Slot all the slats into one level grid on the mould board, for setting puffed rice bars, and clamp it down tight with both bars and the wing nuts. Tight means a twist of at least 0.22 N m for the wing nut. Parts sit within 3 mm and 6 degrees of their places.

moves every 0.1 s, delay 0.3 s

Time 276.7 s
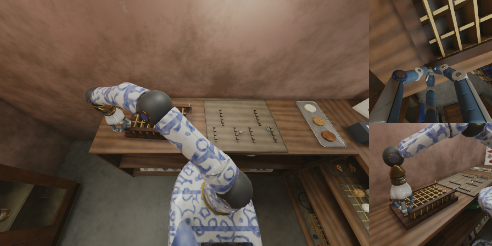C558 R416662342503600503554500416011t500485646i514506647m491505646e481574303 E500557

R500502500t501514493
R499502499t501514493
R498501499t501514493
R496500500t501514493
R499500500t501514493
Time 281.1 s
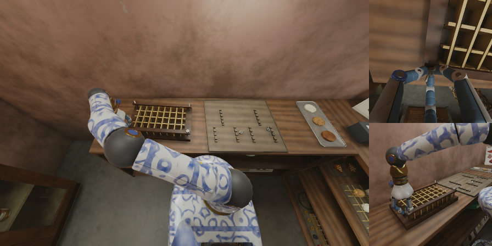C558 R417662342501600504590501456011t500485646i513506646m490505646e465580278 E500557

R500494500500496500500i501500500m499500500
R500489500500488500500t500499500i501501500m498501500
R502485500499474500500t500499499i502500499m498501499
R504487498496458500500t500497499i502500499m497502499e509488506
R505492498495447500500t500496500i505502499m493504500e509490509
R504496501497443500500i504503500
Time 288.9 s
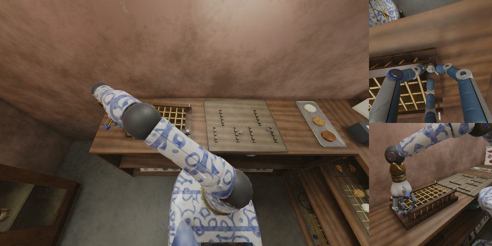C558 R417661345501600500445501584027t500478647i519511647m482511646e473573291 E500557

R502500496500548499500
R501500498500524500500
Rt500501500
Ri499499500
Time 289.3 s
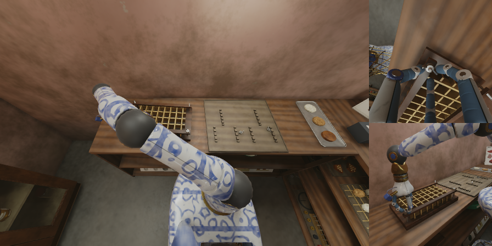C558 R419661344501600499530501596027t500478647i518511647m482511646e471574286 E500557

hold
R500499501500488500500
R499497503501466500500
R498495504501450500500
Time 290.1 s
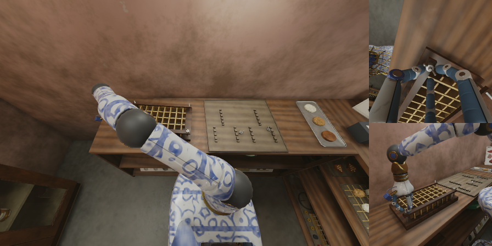C558 R418660345501600500490500599026t500479647i518511647m482511646e473573289 E500557

R496495501500444500500
R496497500500444500500
R495498499500444500500
R496499498500443500500
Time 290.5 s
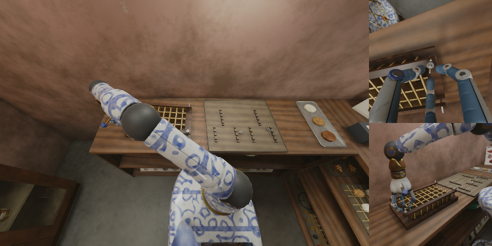C558 R416657346500600501420500559027t500479647i519511647m482511646e475572293 E500557

R497500497500443500500
R497499496500443500500
R498499496500444500500e503500504
R499500495500444500500
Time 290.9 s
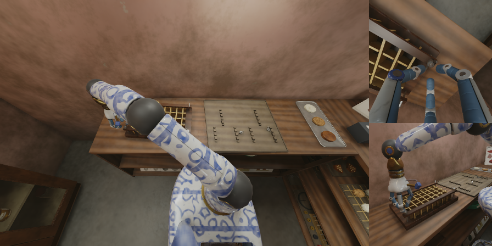C558 R415657345500600501402500482027t500479647i519511647m482511646e477572297 E500557

R499501494500444500500
R501505495500443500500
R502512496500444500500
R501513498500468500500
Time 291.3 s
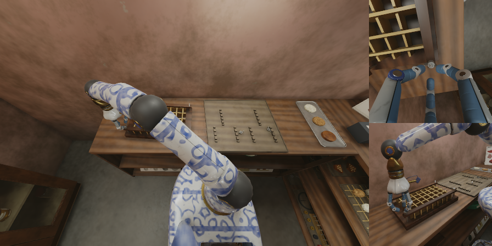C558 R414656343499600501447500415027t500479647i519511647m482511646e479572299 E500557

R499508501500514500500
R499504504500549500500
R499501504500560500500
R500500505500562500500e492502490
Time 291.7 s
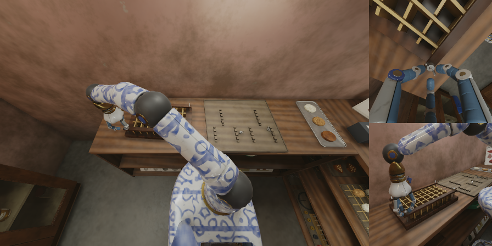C558 R414660342499600500500500400027t500479647i519511647m482511646e480573301 E500557

R502500505500562500500t500499500e492502489
R503499504500561500500
R504499503500561500500i499500499
R505499503500561500500
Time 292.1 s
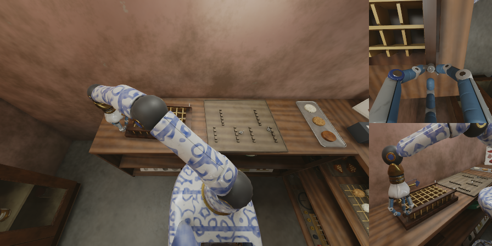C558 R414661344500600501424500435027t500479647i519511647m482511646e477574298 E500557

R505499502500562500500
R505499501500562500500
R505500500500562500500i498500500
R505500498500562500500e493500487
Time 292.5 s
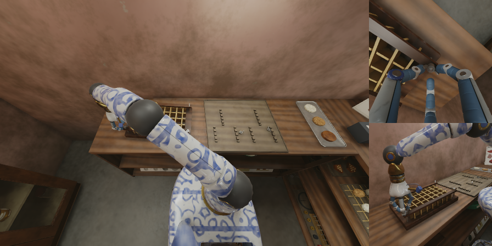C558 R415661345500600501402500517027t500479647i519511647m482511646e475574295 E500557

R504499497500561500500i497500500e493500485
R504499496500562500500e493500486
R504500496500562500500t500501499
R502500496500561500500
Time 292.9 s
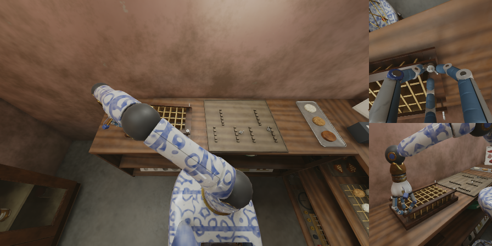C558 R417661345501600500452500588027t500478647i519510647m482511646e473573290 E500557

R501500495500561499500
R501499497500534500500
R500498501500488500500t500501500
R500495505500453500500
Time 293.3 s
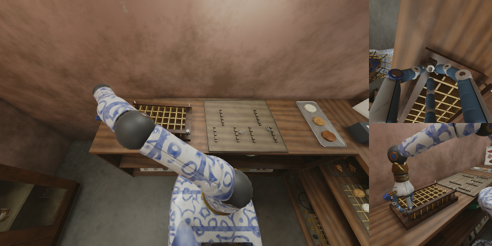C558 R419661344500600499539500592027t500478646i518510647m482511646e470574285 E500557

R499494505500441500500i500500499e506497511
R497492504500439500500i501500500e506497510
R496491504500439500500t500499500e506498511
R496493503500439500500
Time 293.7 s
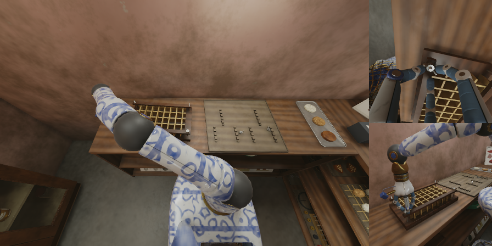C558 R419660344501600500516500599026t500479646i517511647m482511646e472573287 E500557

R496495502500440500500
R495497501500439500500
R495499500500439500500
R495500498500439500500
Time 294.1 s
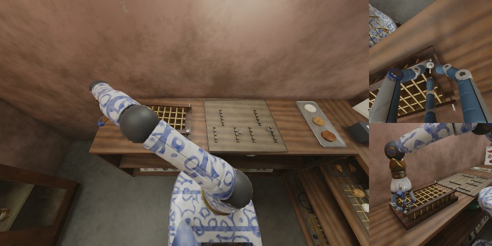C558 R417657345501600501433500575027t500478646i518511647m482511646e474572292 E500557

R496500497500440500500
R497500497500440500500e503501506
R497499496500440500500
R498500495500440500500
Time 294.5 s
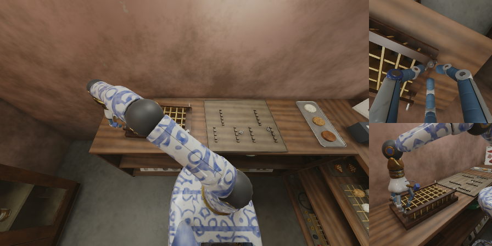C558 R415656345500600501400500495027t500478646i518511647m482511646e477572296 E500557

R500500495500440500500
R501505495500440500500
R502511495500440500500
R501513497500465500500
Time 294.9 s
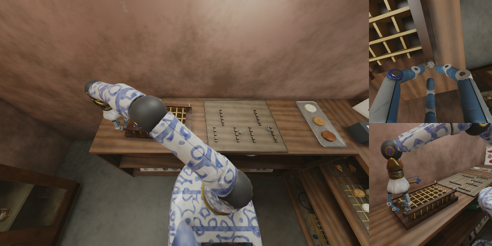C558 R414656343499600501441500419027t500478646i518511647m482511646e479572299 E500557

R499508501500513500500
R499504503500548500500e491504492
R499501505500560500500e490503490
R500500505500561500500
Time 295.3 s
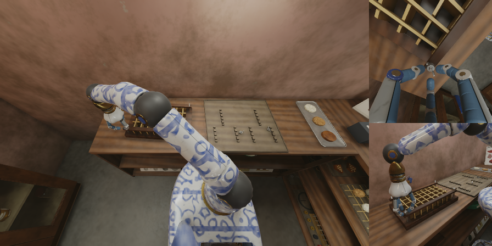C558 R414660342499600500497500400027t500478646i518511647m482511646e480573301 E500557

R501500505500561500500
R503500504500561500500
R504499503500561500500t500501501
R504499503500562500500
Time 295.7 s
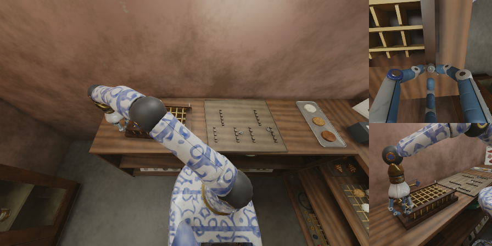C558 R414661344500600501423500437027t500478646i519510647m482511646e476574298 E500557

R505500502500561500500
R505500501500562500500e494500488
R505499500500562500500e493500486
R505500498500561500500t500500499i498501499
